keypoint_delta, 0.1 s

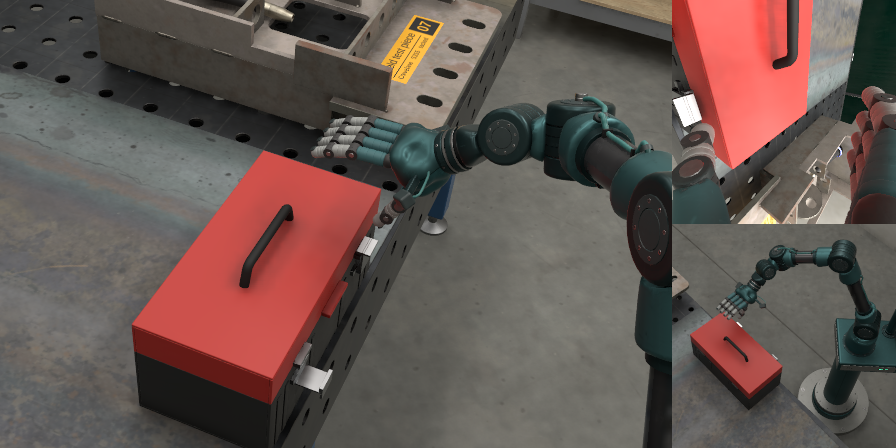R 105 858 1005, -73 61 29, -57 -79 23, 126, tips 0 -76 145, 35 74 147, 12 74 147, -12 74 147, -35 74 147. Camera 1120, 6 69 73, 100 -9 0

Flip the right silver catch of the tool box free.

R496520500500499501500499501t500500500i500500500m500500500r500500500l500500500
